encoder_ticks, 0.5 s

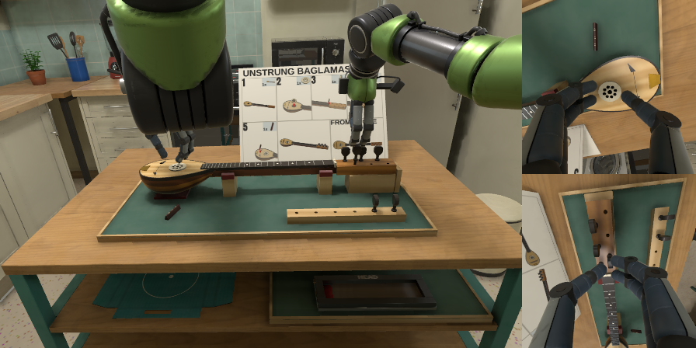R joints -25 19 82 -17 -64 -154, 608 -13 1027, 0 -1 -100, -100 -1 0, 5, tips 0 -12 145, 12 11 146, -12 10 146. L joints 14 20 77 -33 -74 -122, 599 411 1005, 0 0 -100, 35 94 0, 34, tips 0 26 145, 12 -25 146, -12 -25 147. Torso joints 829. Base. Camera -102 162 1289, 90 6 -44, 4 -100 -5
1768,2261,2977,1852,1320,301,5,0,-12,145,12,11,146,-12,10,146,2208,2271,2921,1668,1209,663,34,0,26,145,12,-25,146,-12,-25,147,829,0,0,2048

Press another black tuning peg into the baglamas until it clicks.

1769,2261,2977,1852,1320,300,0,0,-2,142,12,2,144,-12,2,144,2208,2271,2921,1668,1210,663,34,0,26,145,12,-25,146,-12,-25,147,829,0,0,2048
